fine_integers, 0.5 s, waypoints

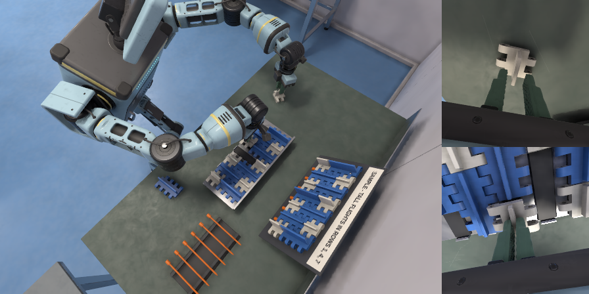R 592 -39 88, 0 -1 -100, -34 -94 1, 5. L 647 270 65, 0 -1 -100, 64 -77 0, 24. Base. Camera 661 -504 962, -16 40 -90, 93 36 -1
59207,-3937,8791,30884,-5425,55,487,64665,26954,6538,29493,10631,-82,2387,0,0,0

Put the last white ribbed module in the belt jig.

59207,-3937,7791,30932,-5452,-48,15,64665,26954,5538,29485,10772,54,2387,61,-30,0
